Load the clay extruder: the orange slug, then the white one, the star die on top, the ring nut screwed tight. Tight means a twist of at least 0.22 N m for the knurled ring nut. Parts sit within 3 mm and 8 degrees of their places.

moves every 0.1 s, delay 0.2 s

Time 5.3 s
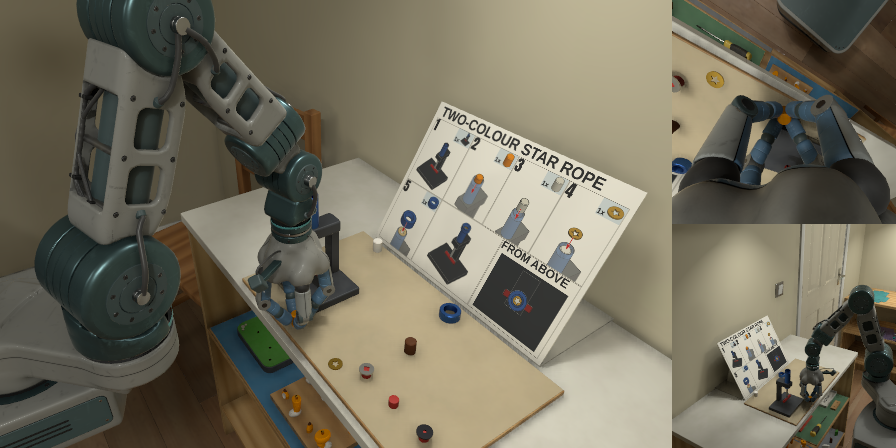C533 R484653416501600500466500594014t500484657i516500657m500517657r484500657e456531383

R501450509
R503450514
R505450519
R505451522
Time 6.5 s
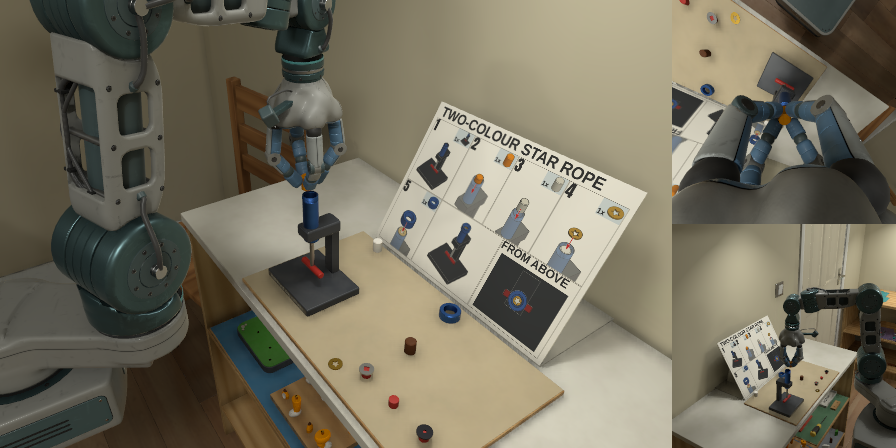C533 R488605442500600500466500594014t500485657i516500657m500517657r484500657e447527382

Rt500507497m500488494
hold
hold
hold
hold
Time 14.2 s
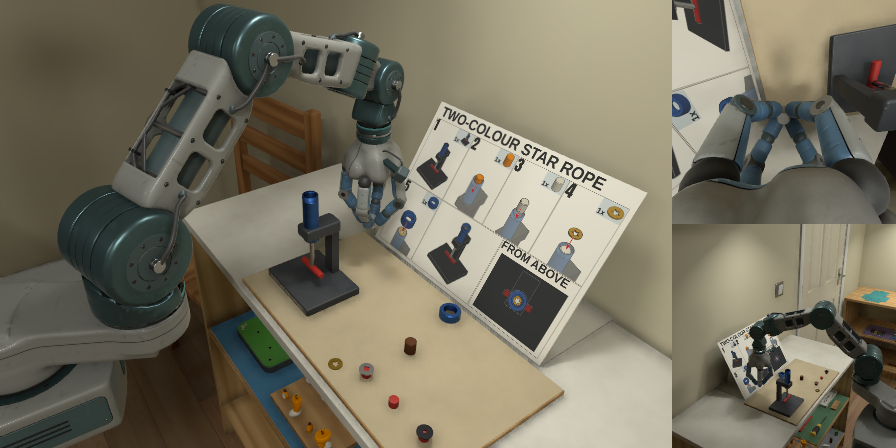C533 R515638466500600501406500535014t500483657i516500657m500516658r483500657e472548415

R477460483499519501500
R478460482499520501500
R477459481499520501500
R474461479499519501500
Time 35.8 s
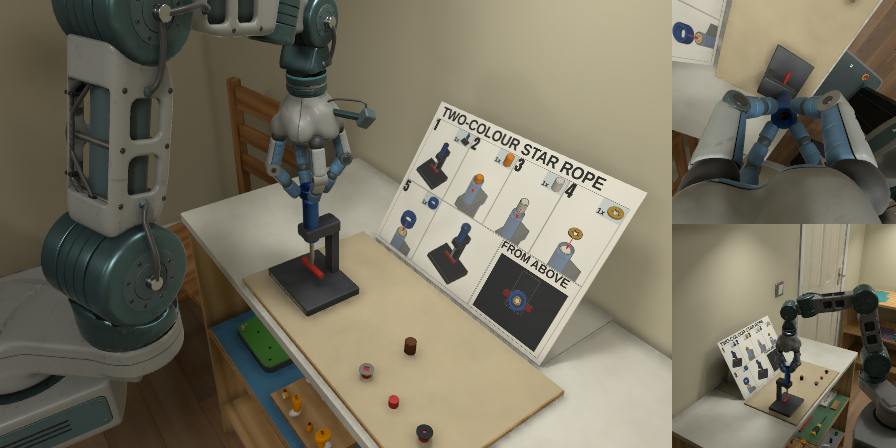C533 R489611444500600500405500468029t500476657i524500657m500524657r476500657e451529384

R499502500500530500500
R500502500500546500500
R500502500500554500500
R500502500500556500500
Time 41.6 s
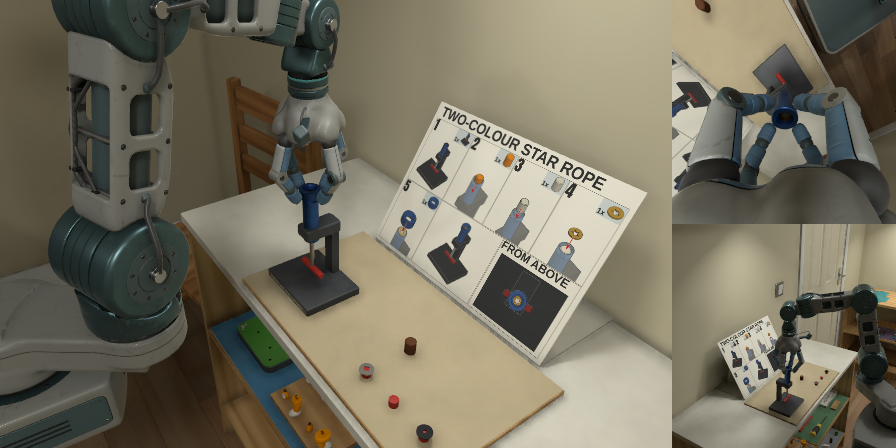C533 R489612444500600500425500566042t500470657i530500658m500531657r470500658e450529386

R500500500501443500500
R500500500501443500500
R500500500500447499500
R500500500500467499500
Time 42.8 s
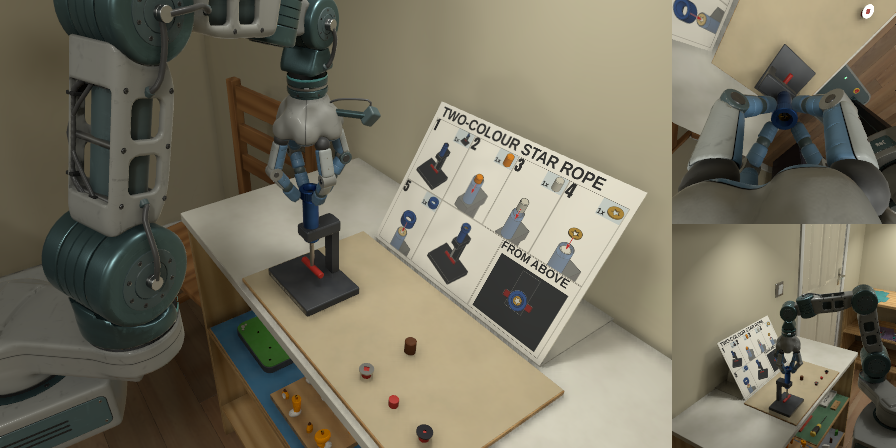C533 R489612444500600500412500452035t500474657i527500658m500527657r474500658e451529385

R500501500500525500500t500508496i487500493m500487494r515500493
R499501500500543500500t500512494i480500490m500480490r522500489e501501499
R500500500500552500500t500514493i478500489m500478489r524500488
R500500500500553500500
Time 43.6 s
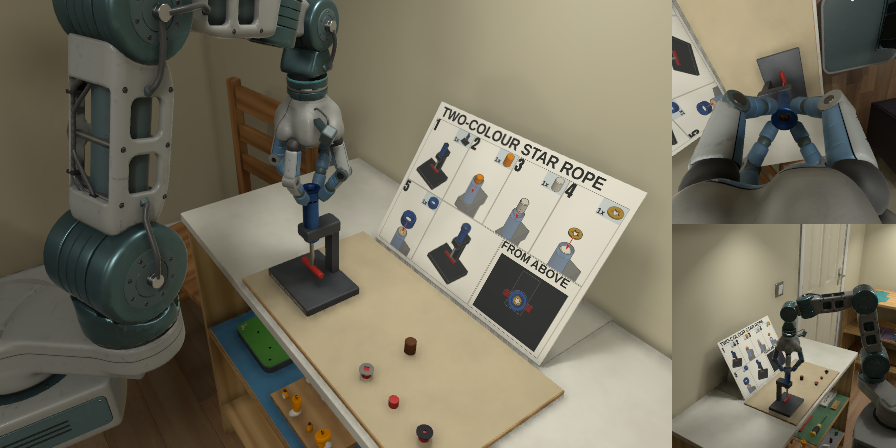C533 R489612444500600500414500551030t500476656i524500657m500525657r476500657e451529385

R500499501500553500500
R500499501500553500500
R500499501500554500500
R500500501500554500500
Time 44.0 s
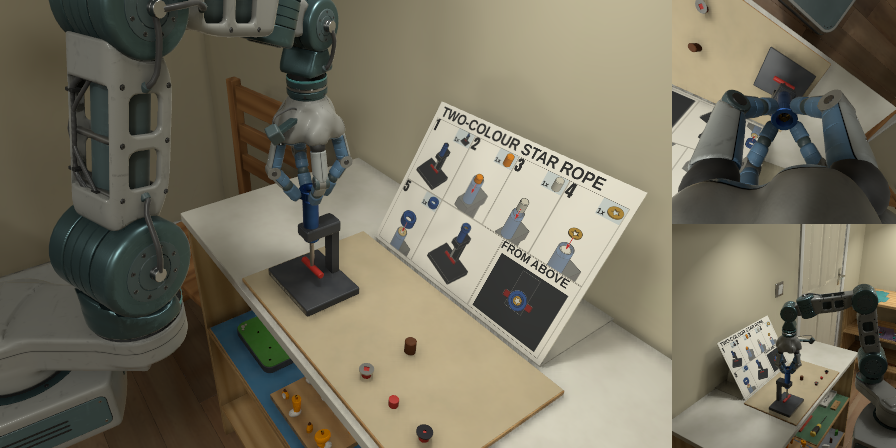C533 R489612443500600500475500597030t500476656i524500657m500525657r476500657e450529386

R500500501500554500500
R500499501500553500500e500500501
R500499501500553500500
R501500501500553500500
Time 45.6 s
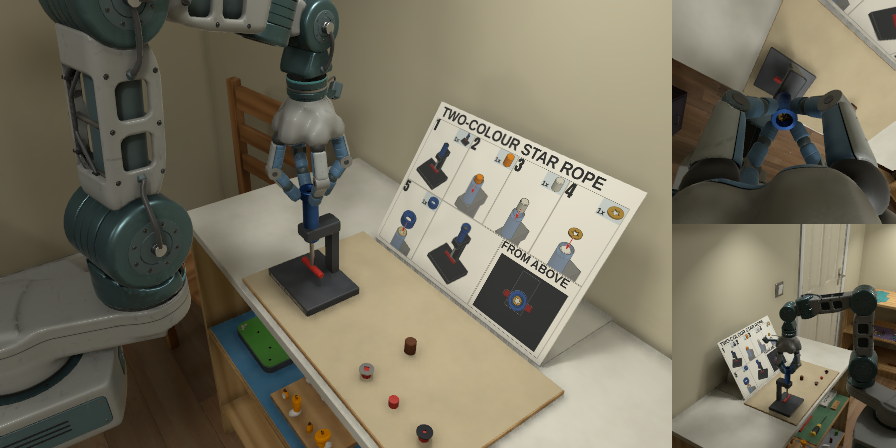C533 R489612444499600500526500403030t500476656i524500657m500525657r476500657e444527391

R500500500499532500500
hold
Rt500510496i482500492m500482492r519500491
Rt500508497i485500494m500485494r516500493
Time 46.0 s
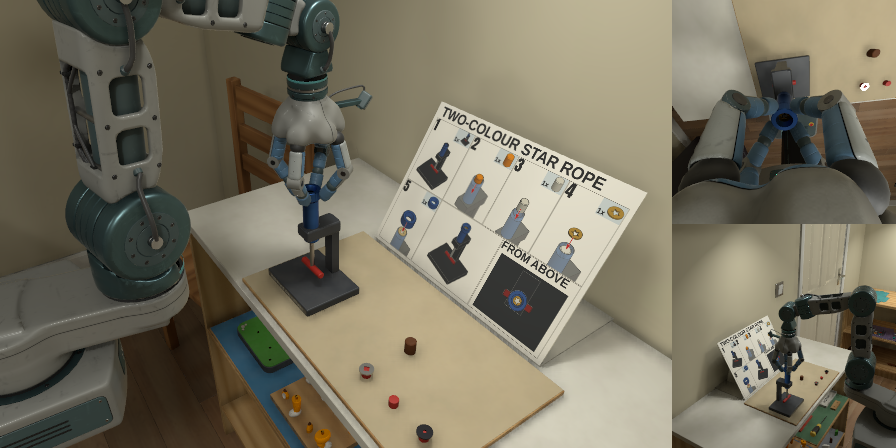C533 R489612444499600500469500405030t500476656i524500657m500525657r476500657e442527394

Rt500506497i489500495m500489495r512500495
Rt500502499i496500498m500496498r504500498
R501500500500498500500t500499500i501500500m500501500r499500500
R500500500500492500500t500497500i503500500m500503500r497500500e503500496
R500500500500483500500t500497500i503500500m500503500r497500500
R500500499501467500500
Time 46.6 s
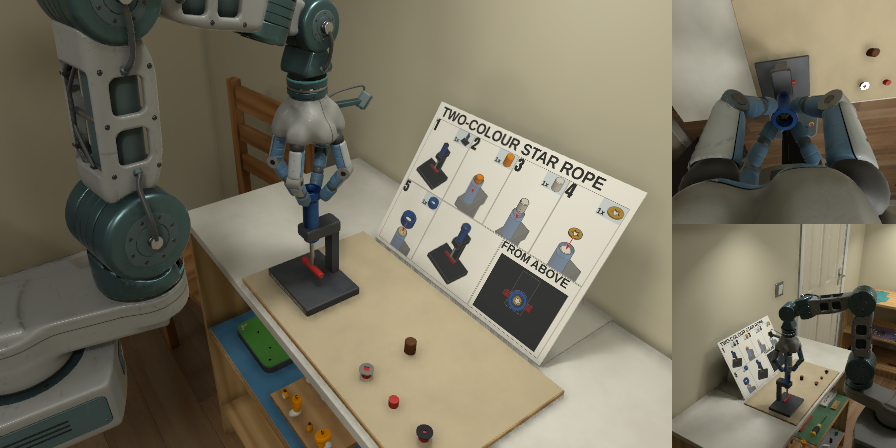C533 R489612444499600500470500405032t500475657i526500657m500526657r474500657e442527394

R500500500501452500500m500501500
R500500500500445500500t500499500i501500500r498500500
R501500499500444500500t500498500i502500500m500501500
R501499499500443500500t500498501
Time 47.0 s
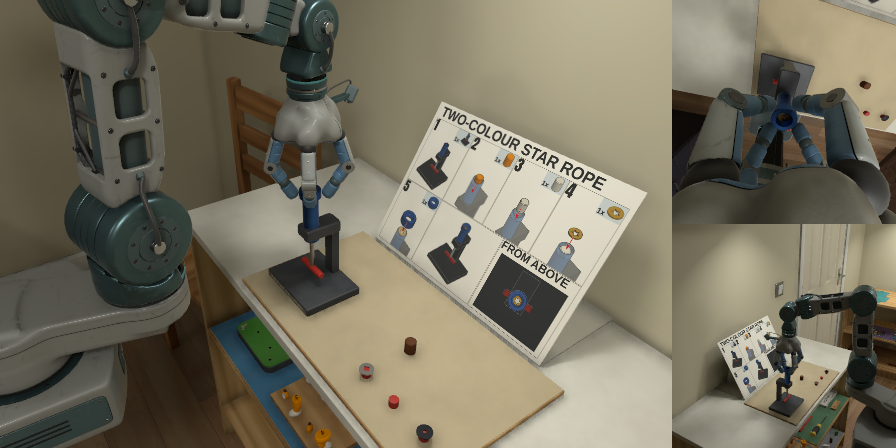C533 R489612444500600500515500401038t500472657i528500657m500529657r472500658e443527391

R500499500500443500500r499500500
R499500501500443500500
R500500500500444500500
R500500499500444500500
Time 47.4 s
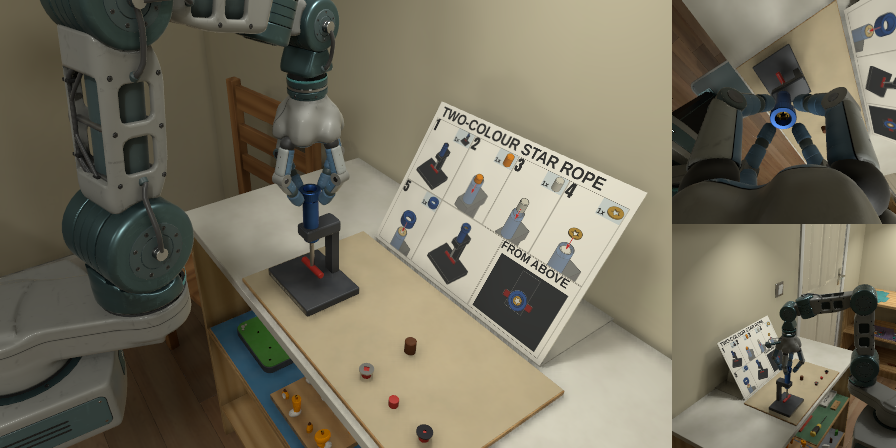C533 R489612443500600500583500444041t500470657i530500657m500530657r470500658e445527390

R500500500500443500500
R500499501500443500500
R500499501500444500500t500499500
R500500500500444500500
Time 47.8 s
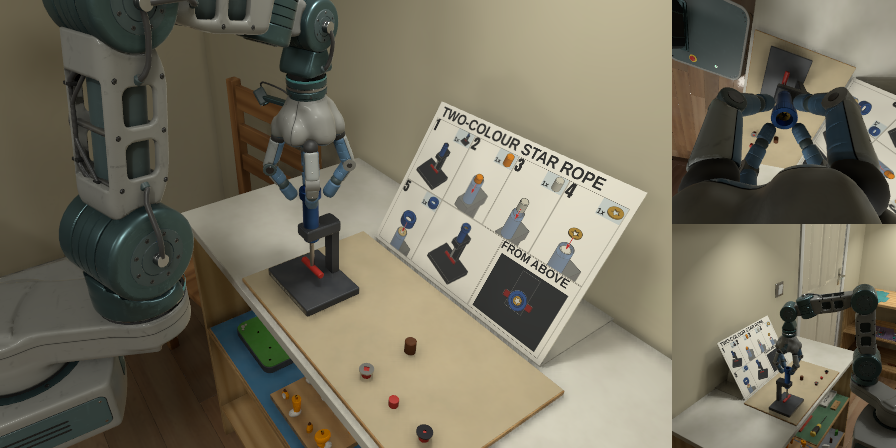C533 R489612443500600500597500523041t500470658i530500657m500530657r470500658e447528388

R500500500500443500500e507502496
R500500500500443500500
R500500499500444500500
R500500500500444500500
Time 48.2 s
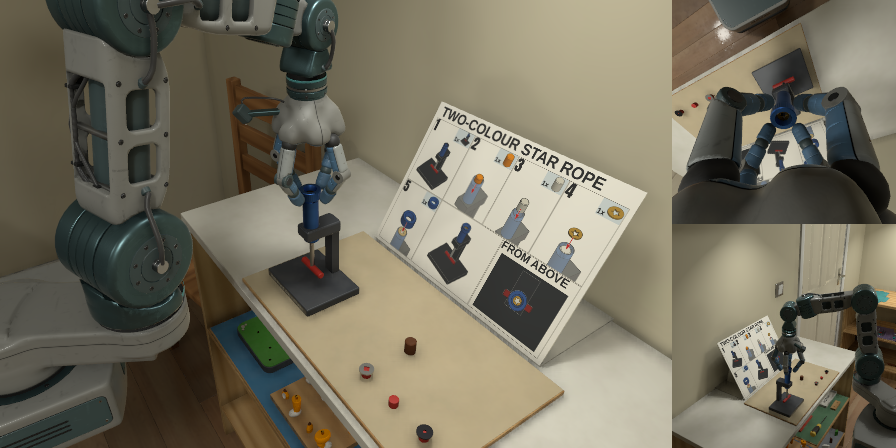C533 R489612444500600500548500588042t500469658i530500657m500530657r470500658e449528387

R500500500499443500500
R500500500500443500500
R500501500500444500500
R500501500500444500500
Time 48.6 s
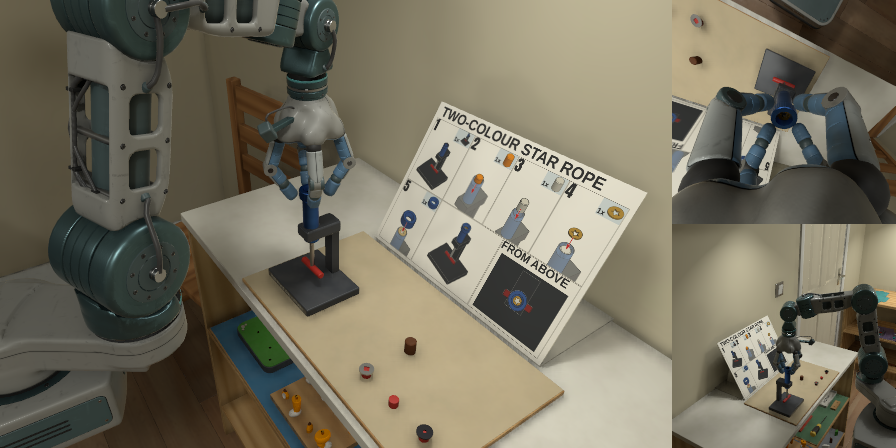C533 R489612444500600500468500595042t500469658i530500657m500530657r470500658e450529386

R500500500500443500500
R500500500500443500500
R500500500500443499500
R500500500501444500500
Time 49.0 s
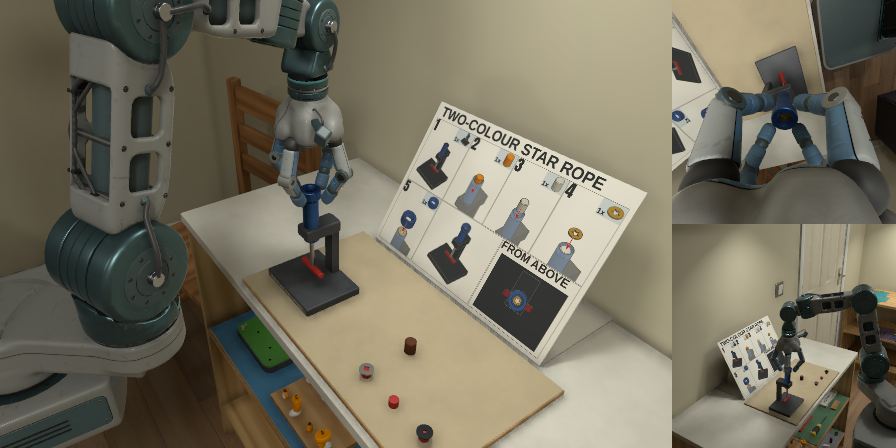C533 R489612444500600500409500541042t500469658i530500657m500530657r470500658e451529385

R500499500500447500500
R500500500500466500500
hold
hold
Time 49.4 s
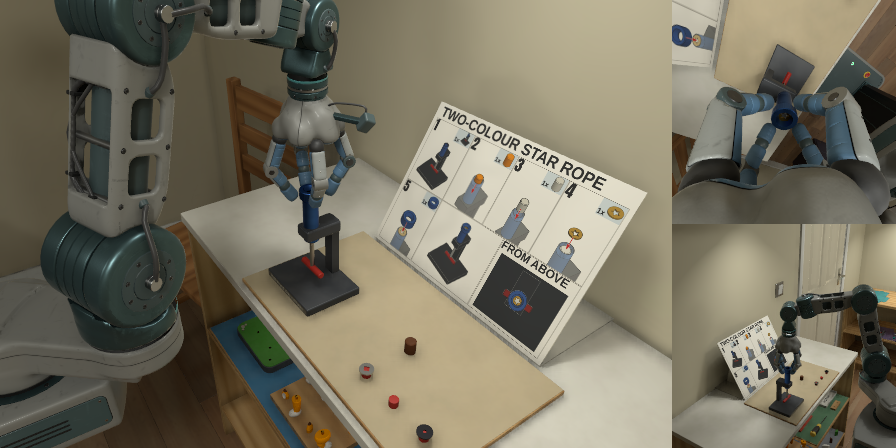C533 R489612444500600500408500462042t500469658i530500657m500530657r470500658e451530385

hold
Rt500506500i496500500m500496500r505500500
R500499500500501500500
R500499500500503500500t500506500i496500500m500496500r505500500
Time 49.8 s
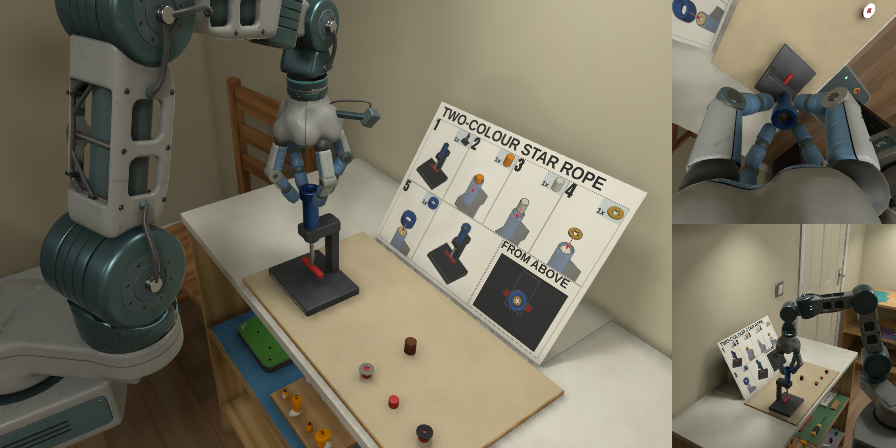C533 R489612444500600500412500452042t500469658i530500657m500530657r470500658e451530385

R500500500500508500500t500506500i496500500m500496500r505500500
R500500500500525500500t500501500i495500500m500501500r505500500
R500500500500543500500t500504498i496500498m500496498r505500498
R499501500500552500500t500509495i487500494m500487494r513500493
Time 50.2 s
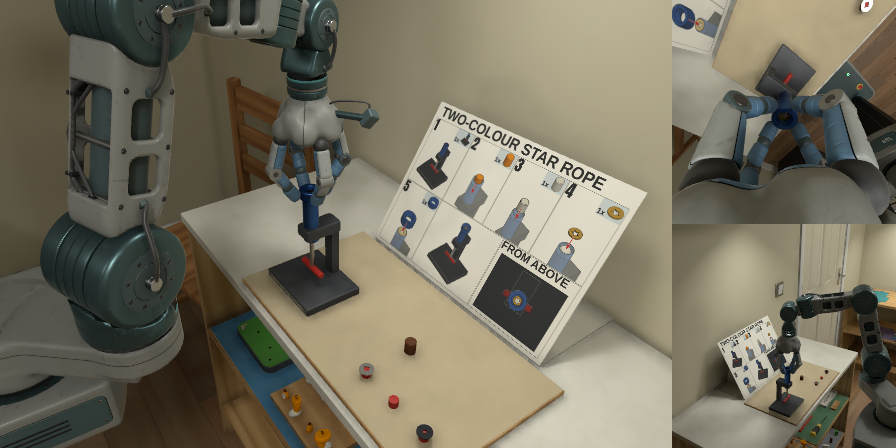C533 R489612444500600500408500460032t500475658i526500658m500527658r475500658e451530385

R499501500500554500500t500515493i480500490m500478490r521500489
R499500500500554500500t500515492i478500488m500478489r522500488e500501500
R499499500500553500500t500515493i478500489m500479490
R500500500500553500500r521500489
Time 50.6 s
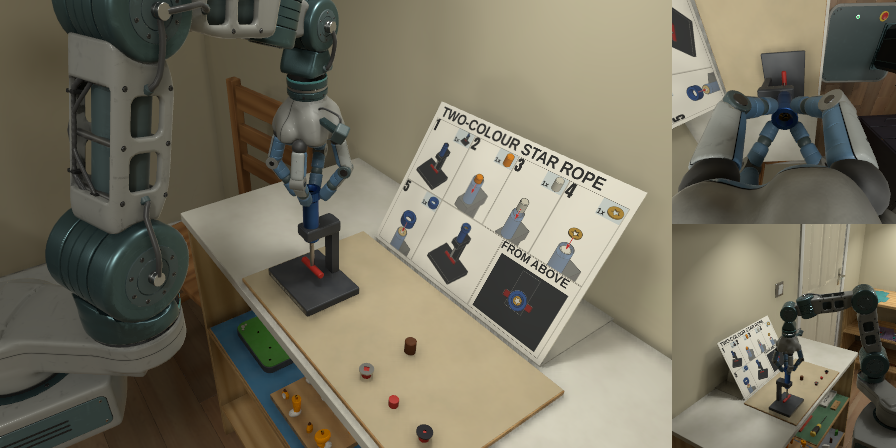C533 R489612444500600501406500534030t500476657i525500657m500525656r476500657e450529385

R500500500500553500500i479500490
R500500500500553500500
R500500500500554501500
R500500500500554501500
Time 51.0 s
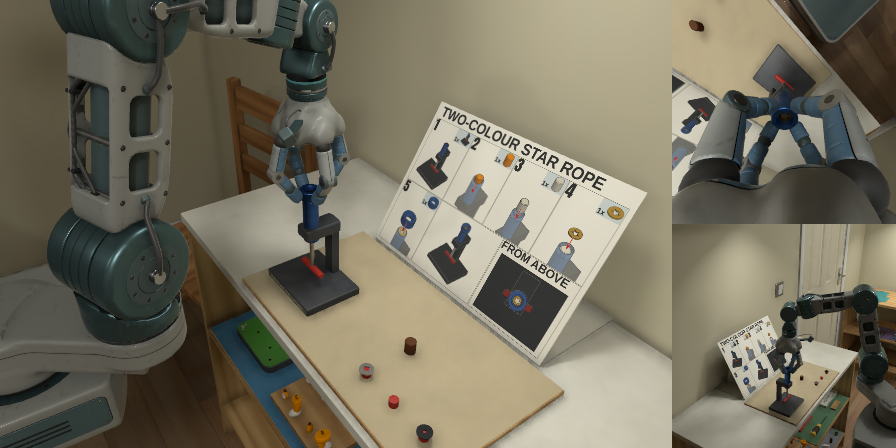C533 R489612443501600500456500590029t500477657i525500657m500525656r477500657e450529385

R500500500500553500500
R500500501500553500500
R500500501500554500500
R500500501500554500500e500499501
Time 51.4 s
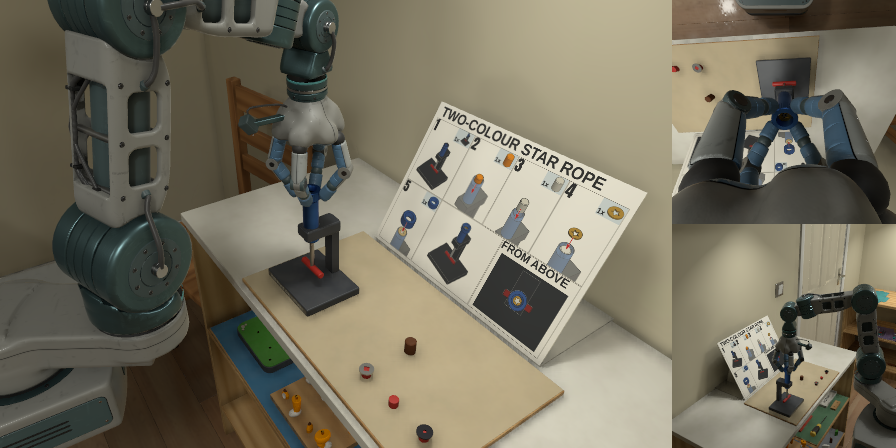C533 R489612443500600500532500595029t500477657i525500657m500525656r477500657e449528386

R500500501500553500500
R500500501500553500500
R501500501500553500500
R501500501500553500500
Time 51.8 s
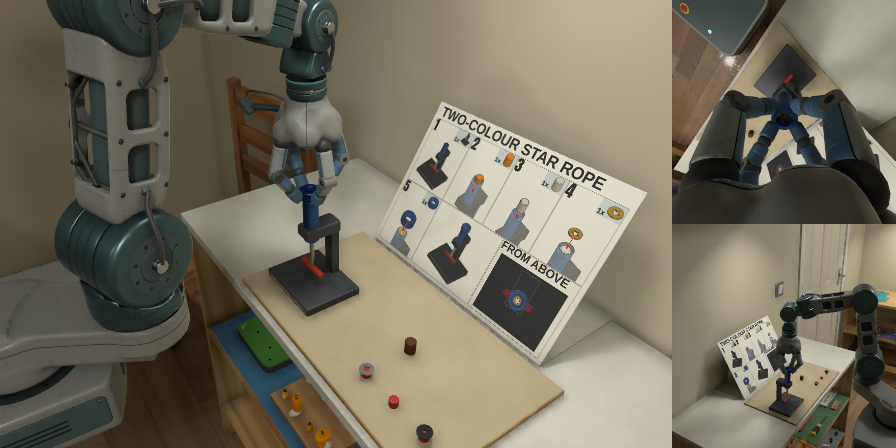C533 R489613443500600500590500544029t500477657i525500657m500525656r477500657e448528387

R501499501501554500500
R501500500500554500500
R501500500500553500500
R501500500500553500500
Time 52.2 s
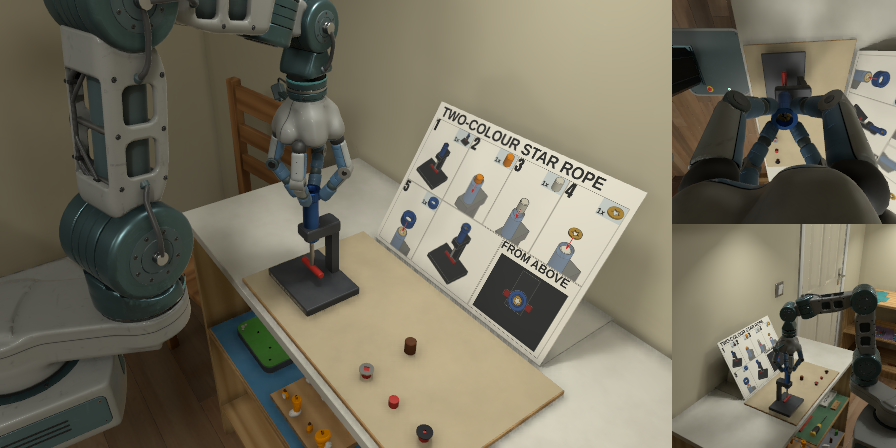C533 R489613443500600500595500468029t500477657i525500657m500525656r476500657e447527389

R501500500500554499500e497500502
R501500500500554499500
R501500500500554500500
R501500500500554500500
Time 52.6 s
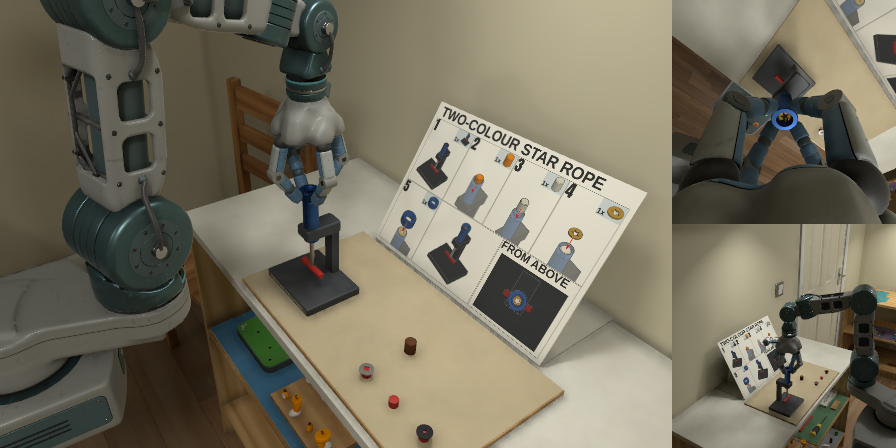C533 R489613444500600500545500411029t500477657i525500657m500525656r476500657e445527390

R501500500500550500500
R501499500500532500500
hold
hold
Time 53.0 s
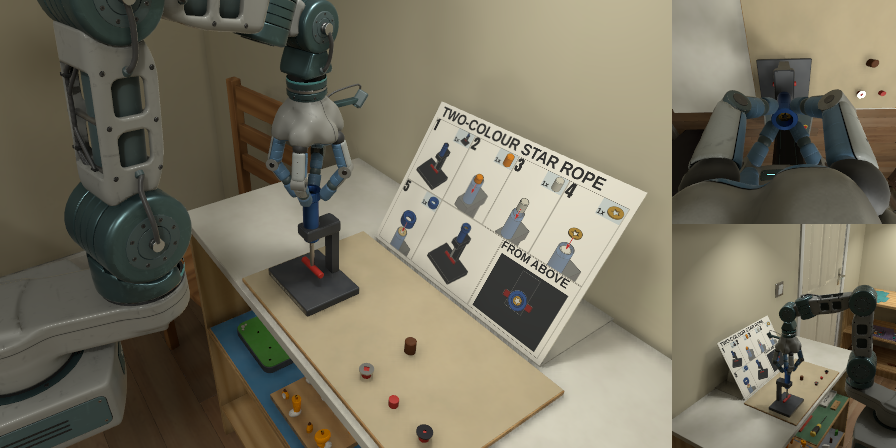C533 R489613444499600500474500403029t500477657i525500657m500525657r477500657e443527392

hold
Rt500507497i489500495m500489495r511500495
R501500499500498500500t500499500i499500500m500500499r499500500
R500500499500491500500t500498500i502500500m500502500r498500500
R500499500500483500500t500496500i504500500m500504500r496500500
R500500500500467500500i504500500
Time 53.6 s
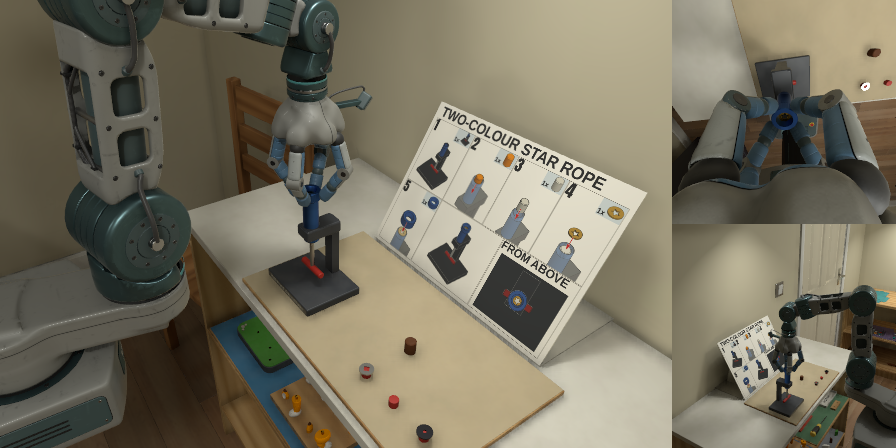C533 R489613444499600500470500405031t500476657i525500657m500526657r475500657e442527393

R500500500500453500500i502500500
R500500500500447500500t500498500i501500500r498500500
R501500500500446500500t500498500i501500500r498500500
R501500500500446500500
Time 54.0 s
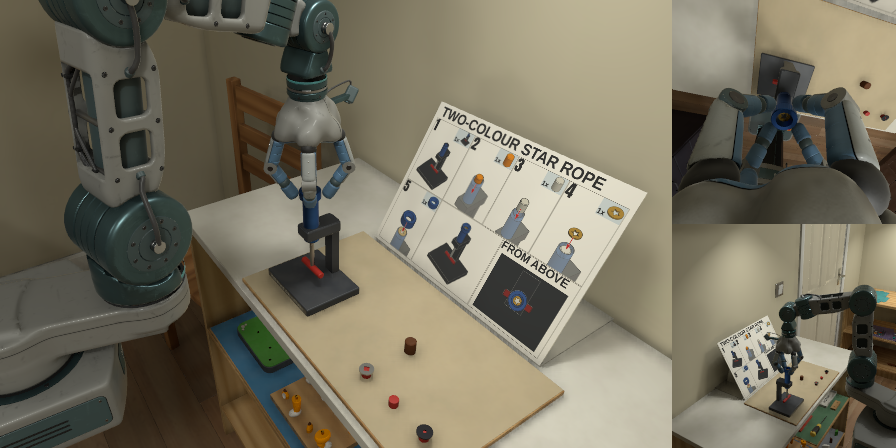C533 R489613444500600500514500401038t500472657i529500657m500529657r472500657e443527392

R500500500500446500500m500501500
R500500500500446500500t500499500m500501501e507501493
R500500500500446500500
R500500499500446501500
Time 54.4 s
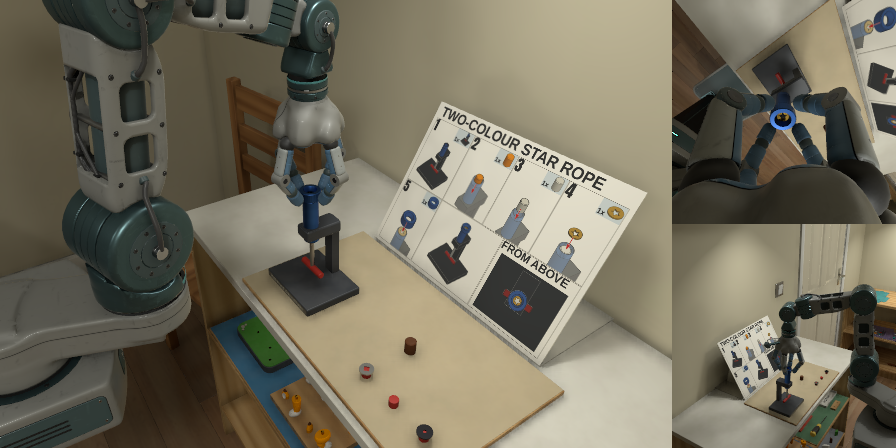C533 R489613444500600499580500440041t500470657i530500657m500530657r470500657e445527390

R500500500500445501500
R500500500500446500500
R500500500500446500500
R500500500500446500500
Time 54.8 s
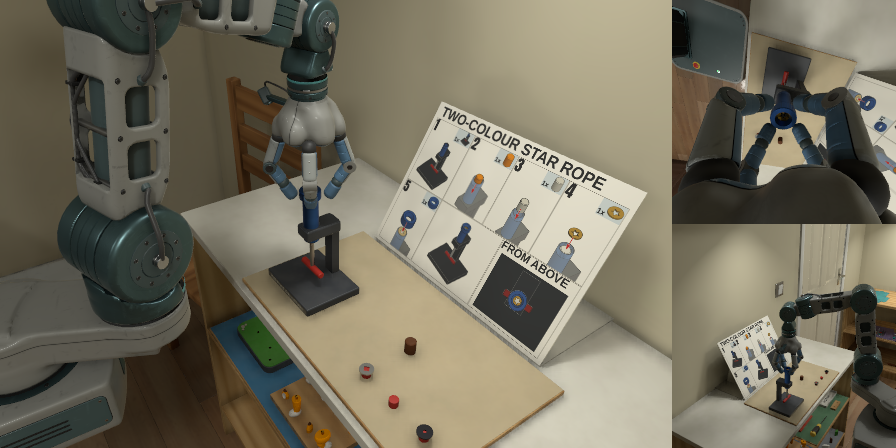C533 R489613443500600499599500516042t500470657i530500657m500531658r470500657e448528388

R500500500500446500500
R500500500500446500500
R500500500500446500500
R500500500500446500500
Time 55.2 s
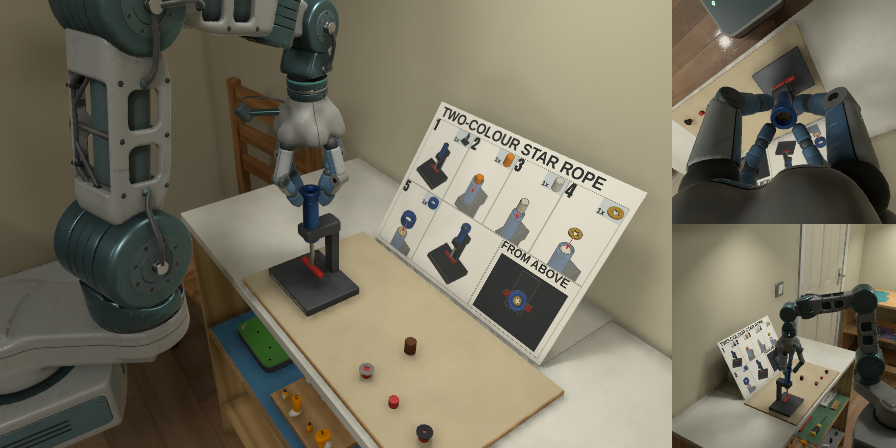C533 R489613443500600500558500581042t500469657i530500657m500531658r470500657e449528387

R500500500500446500500
R500500500500446500500
R500500500500446500500
R499500500500446500500
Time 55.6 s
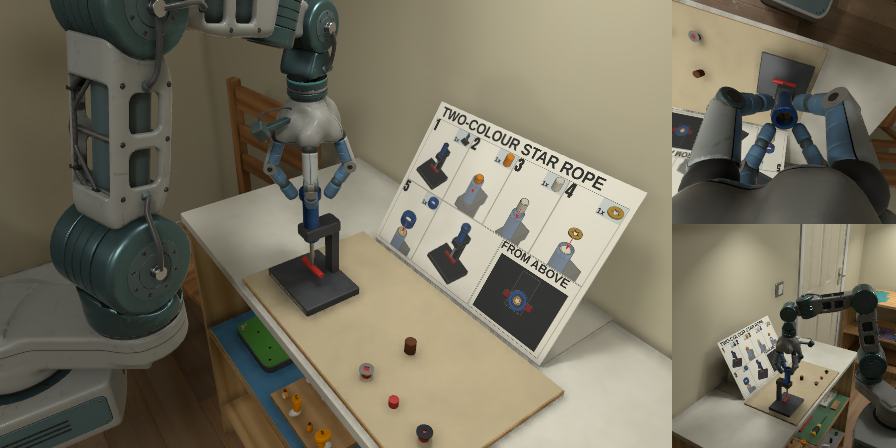C533 R489613444500600500483500598042t500469657i530500657m500531658r470500657e450528386

R499500500500449500500
R500500500500467500500
hold
hold
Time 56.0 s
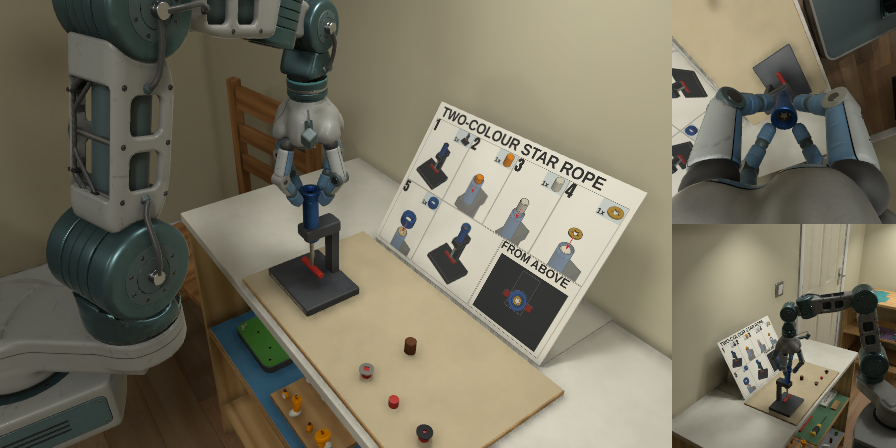C533 R489613444500600500419500558042t500469657i530500657m500531658r470500657e450529386

hold
Rt500504500i496500500m500495500r505500500
R500499500500501500500
R500499500500503500500t500504500m500495500
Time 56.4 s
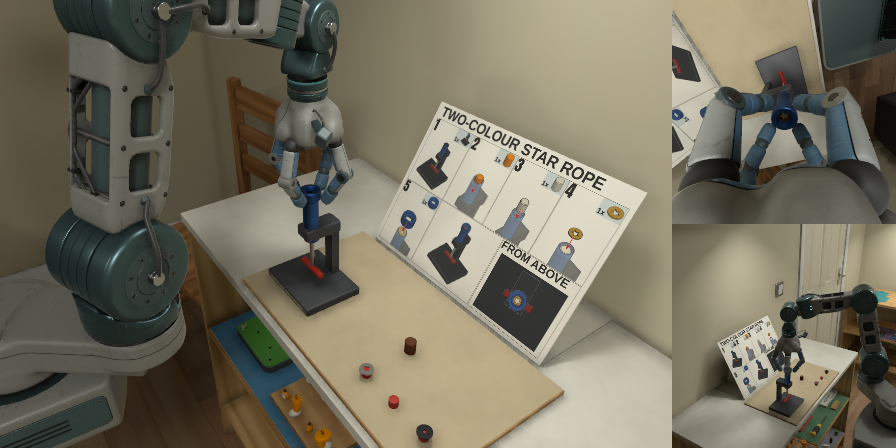C533 R489613444500600500413500549042t500470657i530500657m500530658r470500657e451529385

R500500500500509500500t500504500i496500500m500495500r505500500
R500500500500527500500t500504500i501500500m500499499r505500500
R500500500500545500500t500501499i497500499m500495498r503500499
R500501500500554500500t500506497i488500495m500487494r511500495e500501500
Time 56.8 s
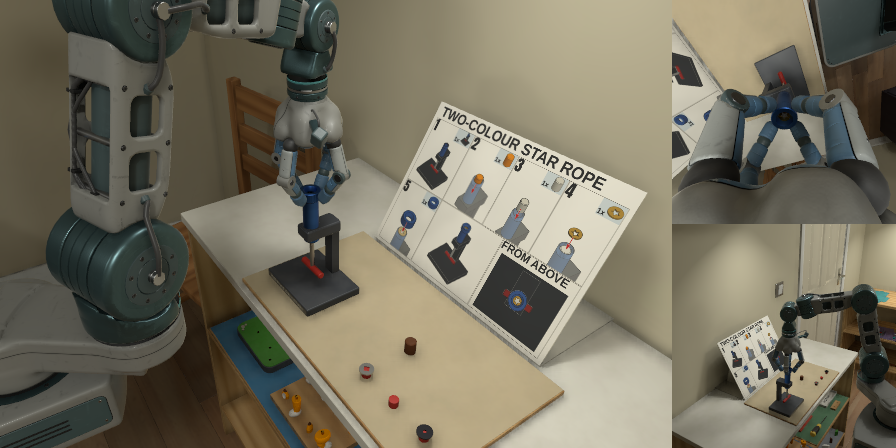C533 R489612444500600500419500558033t500474657i527500658m500526658r475500658e450529385

R499501500500557500500t500512494i479500490m500479490r519500490
R500500499500557500500t500514494i477500489m500478489r521500489
R500500500500557500500t500513494
R500500500500557500500
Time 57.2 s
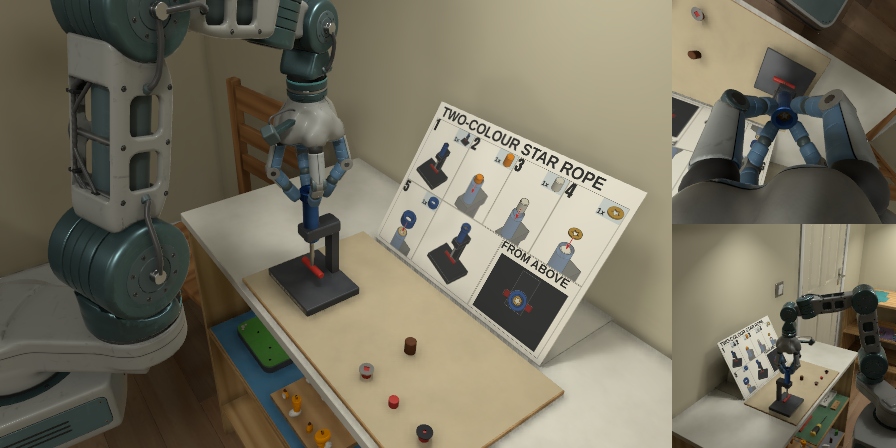C533 R489613444501600500483500599030t500475656i525500657m500524657r477500657e450529386

R500499500500556501500
R500499500500556501500
R500499500500557500500
R500499501500557500500
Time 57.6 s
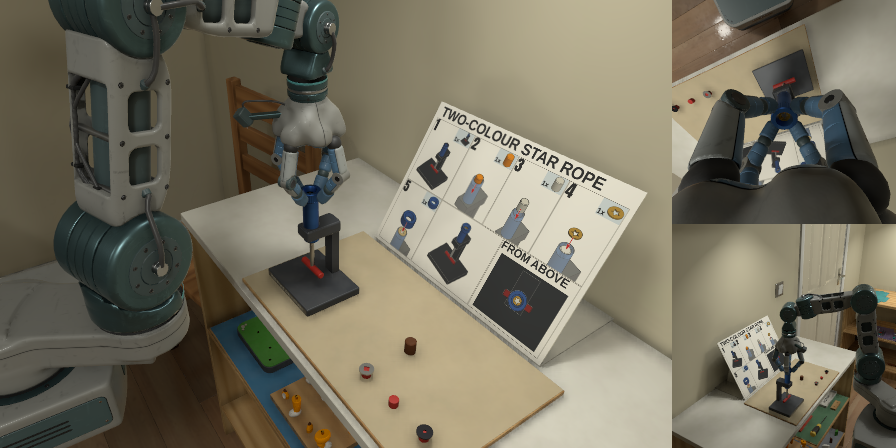C533 R489613443500600500561500579029t500476656i525500657m500524657r477500657e449528387

R500499501500557500500e499499502
R501499501500556500500
R501499501500556500500
R500499501500557500500
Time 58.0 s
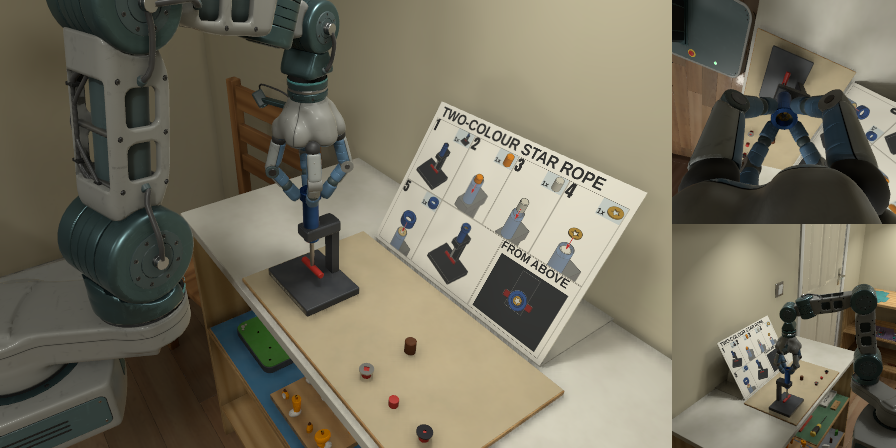C533 R489613443500600499600500508029t500476656i525500657m500524657r477500657e448528388

R500499500500556499500
R501500500500548499500
R501499500500541500500
R501499500500537500500
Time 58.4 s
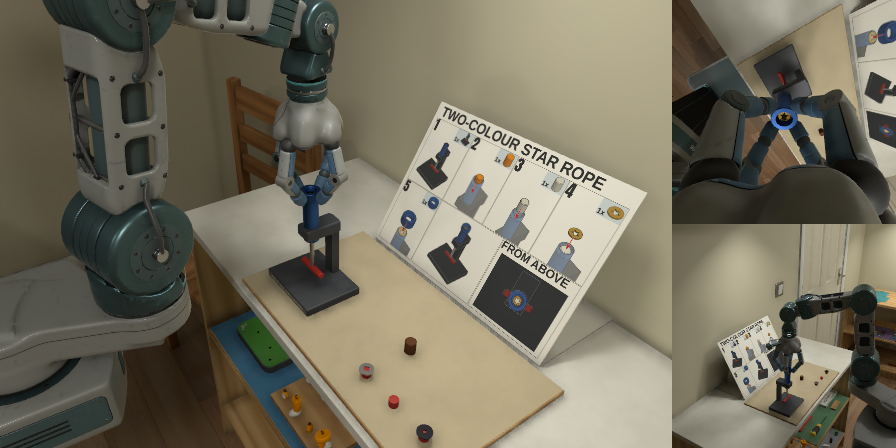C533 R489613443500600499575500434029t500476656i525500657m500524657r477500657e446527390

R501499500500536500500e499500500
R501499500500537500500
R501499500500535500500
R501499501500523499500
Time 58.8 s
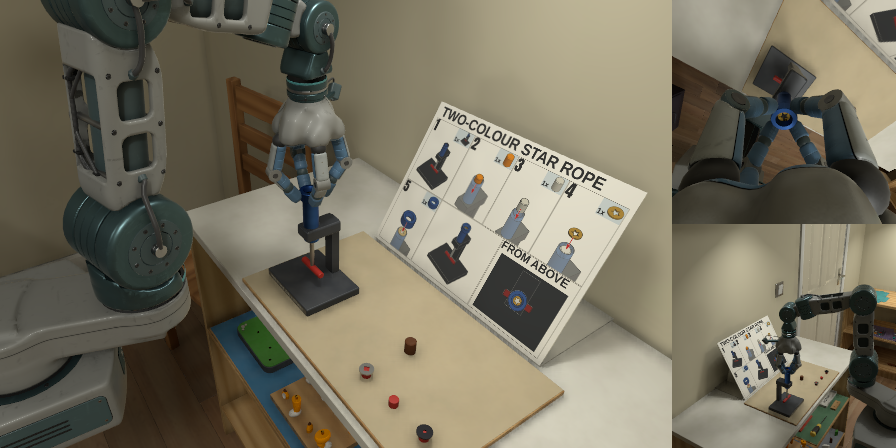C533 R489613444499600500532500405029t500476656i524500657m500524657r476500657e445527391

R501499500500510499500i480499490r522499488
hold
hold
Rt500507497i489500495m500489495r512500495
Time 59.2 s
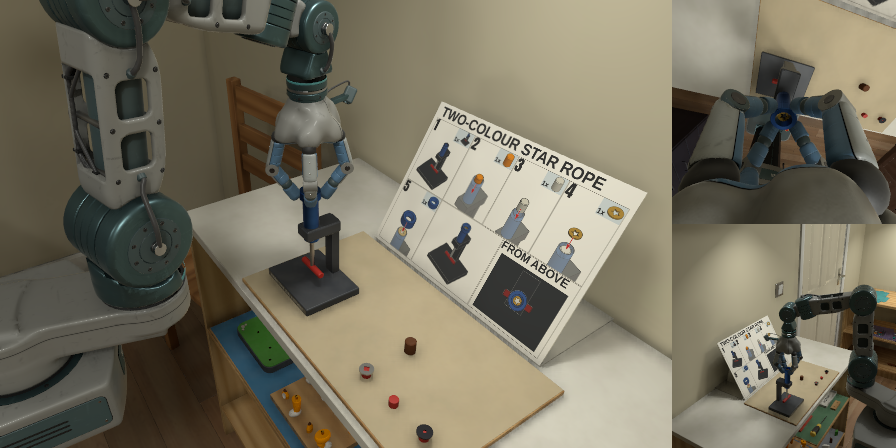C533 R489613444500600500508500400030t500475656i525500657m500524657r476500657e444527392

Rt500501500i499500500m500501500r500500501
Rt500498500i502500500m500502500r498500500
Rt500496500i504500500m500504500r496500500
R500500500t500489500i511500500m500511500r489500499
Rt500481500i518500500m500519500r480500499
Rt500486500m500516500r483500499
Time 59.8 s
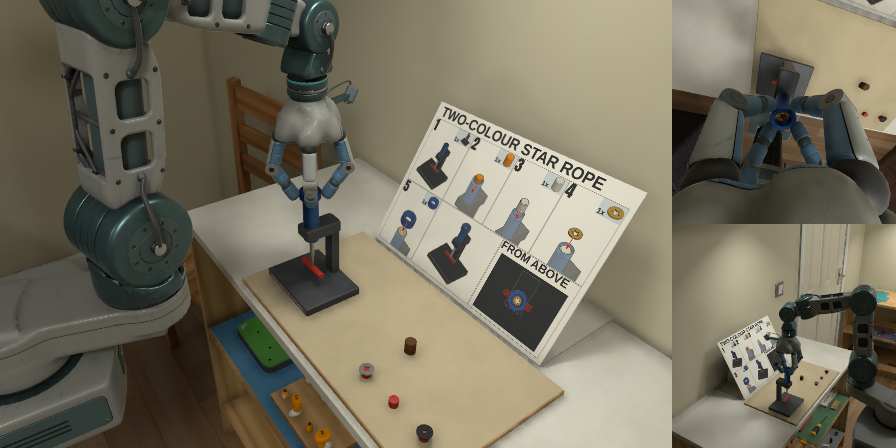C533 R489613444500600500506500400035t500472657i527500657m500526657r472500658e444527391

Ri510500500r491500500
Rt500499500
hold
R500496500
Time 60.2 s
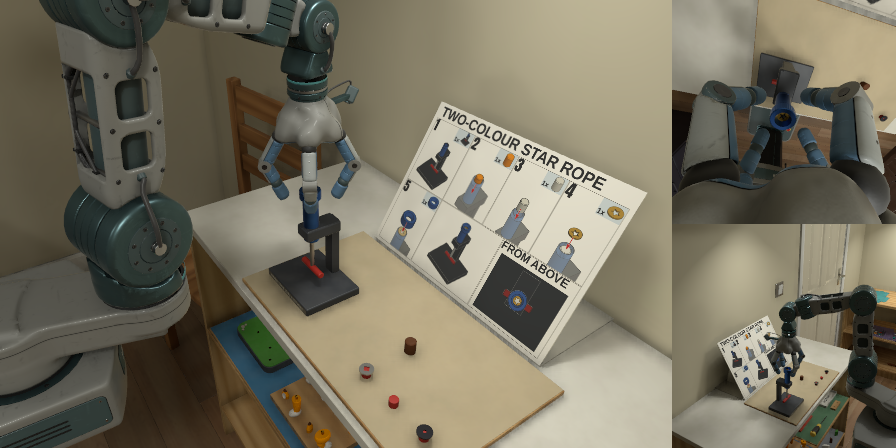C533 R489613444500600500505500400069t500456657i543500657m500543657r455500657e444527391

R500488500
R497478498
R492469494
R486466490
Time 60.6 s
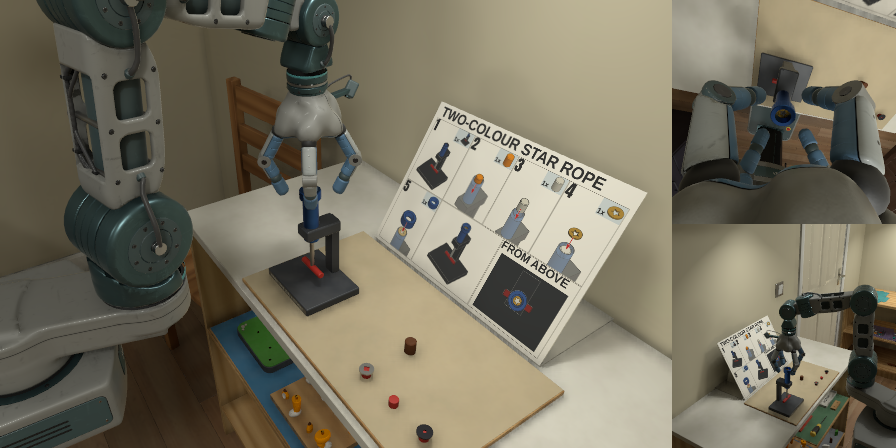C533 R489609444500600500505500400070t500456657i544500657m500545657r455500657e443527391

R480469486
R479477486
R483485489
R490492493
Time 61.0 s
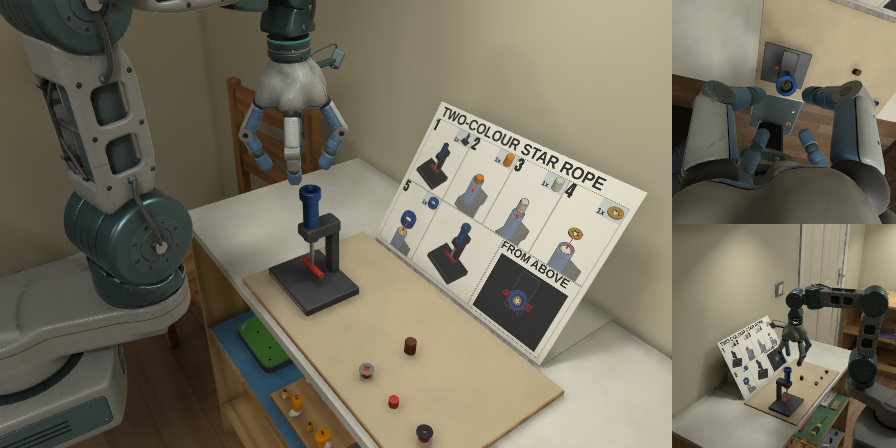C533 R483596439501600500505500400070t500456657i544500657m500545657r455500657e437527385

R496497497
hold
hold
hold
